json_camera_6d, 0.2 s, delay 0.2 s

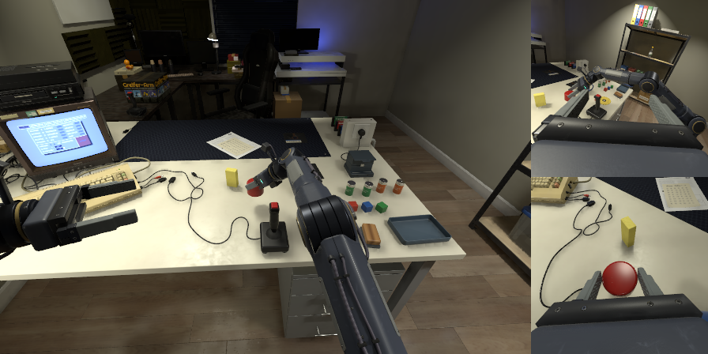R -38 19 888, -57 29 77, 62 -46 63, 65. L -239 39 413, 89 -21 41, 46 38 -80, 110. Camera 652, 0 -81 -59
{"right": {"position": [-0.038, 0.019, 0.888], "rotation": [-0.538, -0.839, -0.081, 0.624, -0.461, 0.631], "gripper": 0.065}, "left": {"position": [-0.239, 0.039, 0.413], "rotation": [-0.011, -0.899, -0.437, 0.458, 0.384, -0.801], "gripper": 0.110}}

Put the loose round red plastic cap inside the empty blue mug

{"right": {"position": [0.016, -0.041, 0.872], "rotation": [-0.437, -0.900, 0.004, 0.772, -0.373, 0.515], "gripper": 0.060}, "left": {"position": [-0.239, 0.039, 0.413], "rotation": [-0.010, -0.899, -0.438, 0.459, 0.385, -0.801], "gripper": 0.110}}
